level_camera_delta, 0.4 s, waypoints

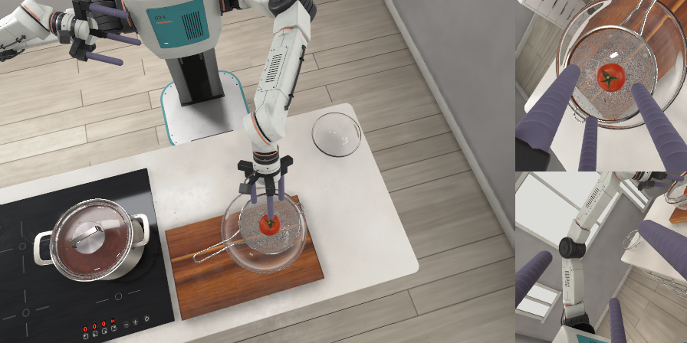R -341 727 622, 97 7 -22, -22 9 -97, 116. L 32 909 228, 6 84 -54, -91 27 32, 72. Camera 2042, 0 94 33, 100 0 0

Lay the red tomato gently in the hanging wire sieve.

R500500501500500500500 L494467564490500499506
